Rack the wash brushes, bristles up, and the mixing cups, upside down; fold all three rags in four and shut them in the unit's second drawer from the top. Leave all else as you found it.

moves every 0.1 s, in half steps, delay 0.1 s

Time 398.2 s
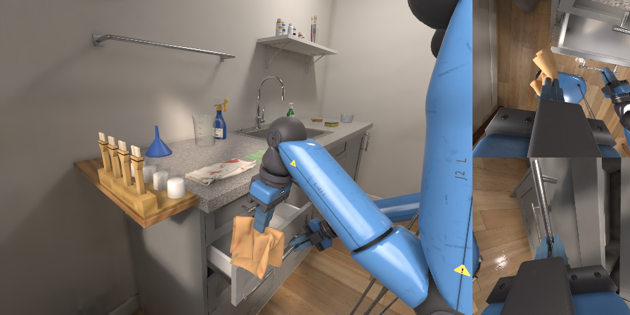C518 R554641417432569524447431549012e660560382 L516582361485598514567500575004e569564299

hold
R507506496
hold
R507506496
hold
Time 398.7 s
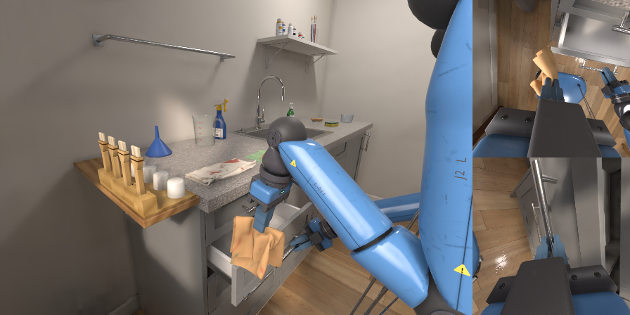C518 R554641417432569524447431549012e660560382 L516582361485598514567500575004e569564299

R507506496
R507506496497502497500
R507504496
R507504496
hold
hold
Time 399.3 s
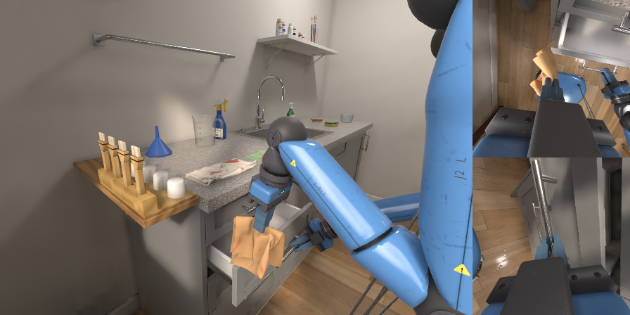C518 R555641416432570524446431549012e661560382 L516582361485598514567500575004e569564299

R504506496
hold
hold
R504506496
hold
hold
